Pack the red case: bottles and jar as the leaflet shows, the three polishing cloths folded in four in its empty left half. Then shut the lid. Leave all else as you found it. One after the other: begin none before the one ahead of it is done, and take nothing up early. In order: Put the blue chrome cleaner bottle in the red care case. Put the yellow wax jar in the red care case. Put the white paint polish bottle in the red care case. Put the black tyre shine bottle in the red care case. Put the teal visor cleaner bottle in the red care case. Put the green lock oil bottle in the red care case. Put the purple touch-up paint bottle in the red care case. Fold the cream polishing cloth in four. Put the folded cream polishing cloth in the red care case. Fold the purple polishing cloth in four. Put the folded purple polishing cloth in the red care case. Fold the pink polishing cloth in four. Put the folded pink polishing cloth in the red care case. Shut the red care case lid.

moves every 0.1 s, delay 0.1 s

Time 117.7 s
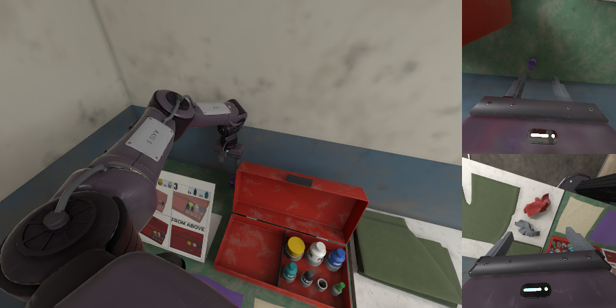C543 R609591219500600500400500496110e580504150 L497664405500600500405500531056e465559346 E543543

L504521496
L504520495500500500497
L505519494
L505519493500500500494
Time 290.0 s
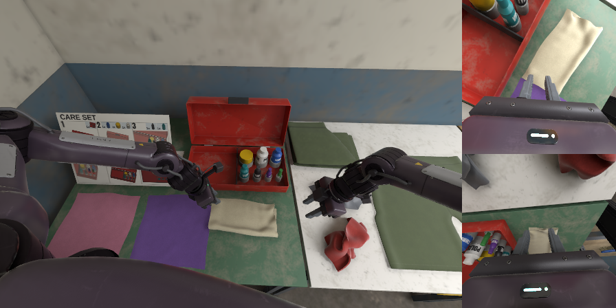C551 R565662319463593502496500400038e618559259 L487665332535593515539500408024e400561309 E517552

R526493481500499502500 L520497493497487504500
R525494480500500502505 L521499493497487504503
R525493480500500502500 L521499493497486504500
R525493481500500502500 L521499493496486504500
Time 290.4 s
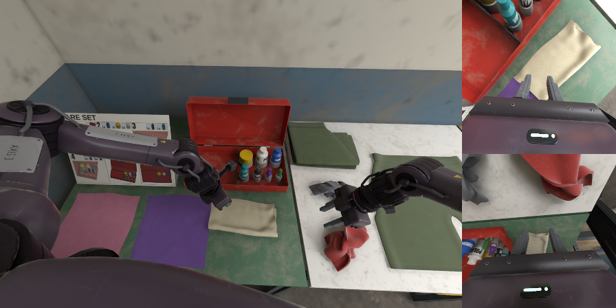C551 R575660312461592502497500400043e624556248 L495664330527595516555498416032e410564316 E517552

R520494484500500502500 L521498493496486503500
R513496488 L521499493497486503503
R506498494 L520499493497486504500
R501499498500500500504 L520499493497486504500e538505509
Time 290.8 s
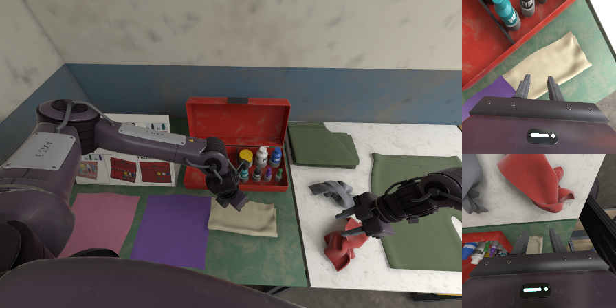C551 R585657304458591502496500400043e627555239 L505664327517597516573498432035e424568322 E517552

L521500493497487504500
L521500493496487503504
L521501493496486503500
R498499499500500500504 L521502494497486503500
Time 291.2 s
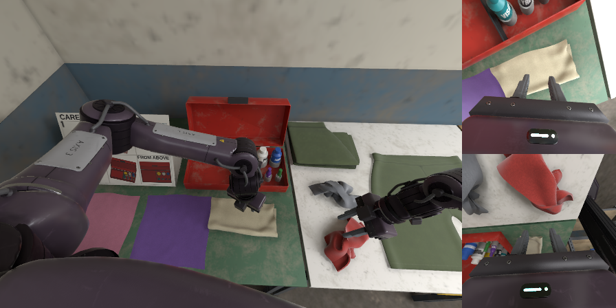C551 R586657304458591502496500400043e627555238 L515664324509599513586499449039e439570324 E517552

R498499499500500500497 L522504495496486502500
L522505495496486501503
L523505495496486500500
L523506495496487501500
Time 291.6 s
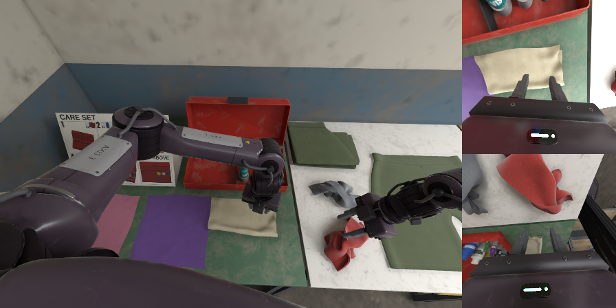C551 R586657304458591502496500400044e627555239 L525666323503600508595500469042e453574323 E517552

L523507495496487501500e532501493
L522506496496487501500e531496494
L518504497497489500500e525498494
L513502497498492500505
